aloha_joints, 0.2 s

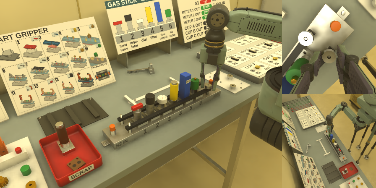R joints 90 99 -73 124 107 -99 -92, 564 -167 76, 0 0 -100, -78 -63 0, 28. Torso joints 614. Base. Camera 96 460 526, 69 -47 -55, -58 -81 -4
[1.566, 1.729, -1.280, 2.167, 1.870, -1.720, -1.607, 0.23, 0.614, 0.000, 0.000, 0.000]

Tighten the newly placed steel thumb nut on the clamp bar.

[1.563, 1.720, -1.275, 2.167, 1.864, -1.730, -2.109, 0.24, 0.614, 0.000, 0.000, 0.000]
